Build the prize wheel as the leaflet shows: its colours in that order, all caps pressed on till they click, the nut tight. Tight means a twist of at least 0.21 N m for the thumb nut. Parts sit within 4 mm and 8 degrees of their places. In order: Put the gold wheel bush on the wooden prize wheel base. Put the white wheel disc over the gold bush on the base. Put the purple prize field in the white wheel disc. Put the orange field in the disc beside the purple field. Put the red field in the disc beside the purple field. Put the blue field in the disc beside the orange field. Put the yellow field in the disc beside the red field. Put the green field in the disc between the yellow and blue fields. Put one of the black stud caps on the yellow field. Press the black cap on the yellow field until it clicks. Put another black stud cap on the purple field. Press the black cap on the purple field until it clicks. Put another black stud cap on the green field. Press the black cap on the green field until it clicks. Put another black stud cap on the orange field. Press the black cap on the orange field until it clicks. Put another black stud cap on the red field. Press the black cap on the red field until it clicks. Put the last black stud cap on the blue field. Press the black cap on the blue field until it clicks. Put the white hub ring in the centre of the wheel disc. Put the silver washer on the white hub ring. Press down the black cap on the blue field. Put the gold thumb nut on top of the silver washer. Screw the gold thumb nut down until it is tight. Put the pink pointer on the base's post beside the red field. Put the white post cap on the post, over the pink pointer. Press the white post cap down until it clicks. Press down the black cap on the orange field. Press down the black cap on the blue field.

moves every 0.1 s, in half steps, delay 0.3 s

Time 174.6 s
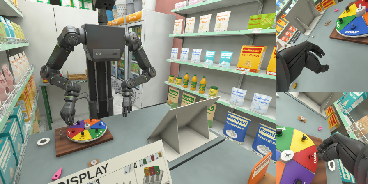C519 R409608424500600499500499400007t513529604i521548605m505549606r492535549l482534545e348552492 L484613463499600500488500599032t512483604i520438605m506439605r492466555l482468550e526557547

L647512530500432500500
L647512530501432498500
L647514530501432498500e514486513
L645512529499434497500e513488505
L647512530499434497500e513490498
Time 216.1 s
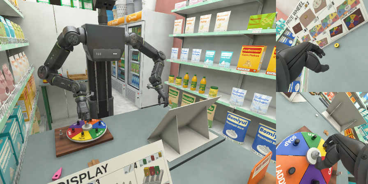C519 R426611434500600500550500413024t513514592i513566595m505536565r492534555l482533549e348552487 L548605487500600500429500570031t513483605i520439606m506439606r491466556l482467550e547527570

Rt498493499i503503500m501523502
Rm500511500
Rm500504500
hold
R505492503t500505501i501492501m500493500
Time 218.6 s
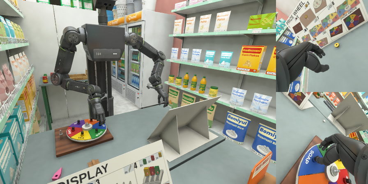C519 R446616441500600500550500413028t510519603i520560605m505560605r492534555l482533550e365562490 L548605488500600500429500570031t513483605i520439606m506439606r491466556l482467550e547527570

R501518498
R500520496
R502520492
Rt504499501
R498520496
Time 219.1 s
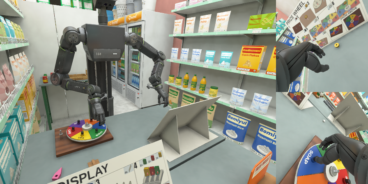C519 R446615441500600501550501413031t512517604i520561605m505561605r492534556l482533551e365562490 L548605488500600500429500570031t513483605i520439606m506439606r491466556l482467550e547527570

R494512499t505502501
R493500500t505503500
R492486498t505503500
R494472499t504503500
R497466498t503503500
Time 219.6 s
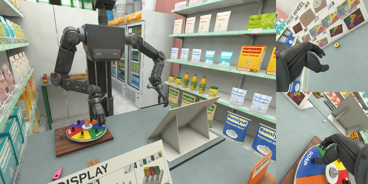C519 R446615440499600501550501413033t512515605i520561605m505561605r492534556l482533551e366562489 L548605488500600500429500570031t513483605i520439606m506439606r491466556l482467550e547527570

Rt500502500
R497486501t497500499
hold
hold
hold
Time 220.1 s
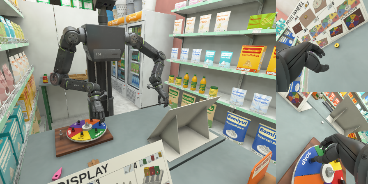C519 R446611440500600500550500413030t516518605i520561605m505561605r492534556l482533551e364562489 L548605487500600500429500570031t513483605i520439606m506439606r491466556l482467550e547527570

R489488498500486500500
R481476496500472500500
R468474491500450500500
R459480488500434500500e411436395
R452488486500424500500e407416377
R450492487503420499500
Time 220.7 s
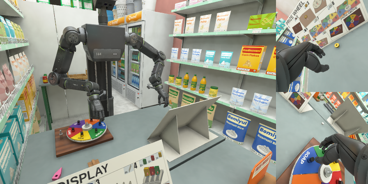C519 R445609440500600500555500417030t513518604i520561605m505561605r492534556l482533551e362561487 L548605487500600500429500570031t513483605i520439606m506439606r491466556l482467550e547527570

R448492486503418499500
R449492484503418499500
R447490483501418498500
R449490484500424500500
R461492487501446498500
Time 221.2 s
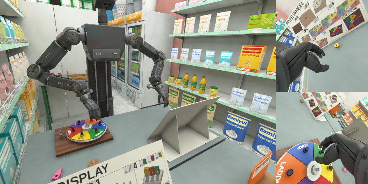C519 R437606437500600499589500454030t513518604i520561605m505561605r492534556l482533551e345545464 L548605487500600500429500570031t513483605i520439606m506439606r491466556l482467550e547527570

R476494490
hold
R496498500500496500500
hold
hold
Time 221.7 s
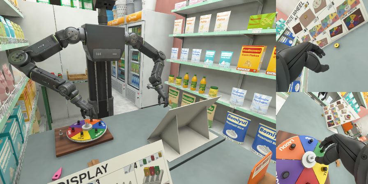C519 R429605434500600500600500499030t513518604i520561605m505561605r492534556l482533551e341528447 L548605487500600500429500570031t513483605i520439606m506439606r491466556l482467550e547527570

B502502500
B509510500
B519520500
L509504501499500502500 B528530499
B535537499
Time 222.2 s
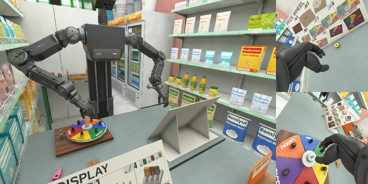C519 R428605434500600500600500500030t513518604i520561605m505561605r492534556l482533551e341527446 L548605487500600500429500570031t513483605i520439606m506439606r491466556l482467550e548527570

B540541499
B541542500
B539541500
B534536499
B528529499
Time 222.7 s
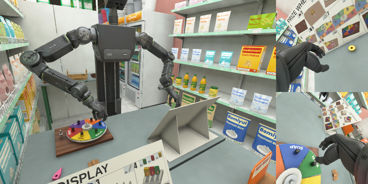C519 R451604429500600500600500500030t513518604i520561605m505561605r492534556l482533551e363527441 L571605482500600500429500571031t513483605i520439606m506439606r491466556l482467550e570526564

B519521500
B509511500
hold
hold
hold
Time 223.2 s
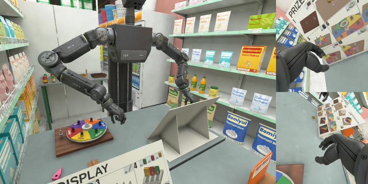C519 R475605423500600500600500500030t513518604i520561605m505561605r492534556l482533551e387527435 L596605475500600500429500571031t513483605i520439606m506439606r491466556l482467550e594526558

hold
hold
R504500500
hold
hold
